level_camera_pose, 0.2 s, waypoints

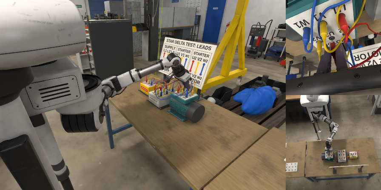R 276 414 880, 50 83 24, -44 0 90, 11. Base. Camera 610, 0 47 88, 100 1 0
R569603470550583524456500590011 B500500500

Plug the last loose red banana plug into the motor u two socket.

R569605470550583524456500590000
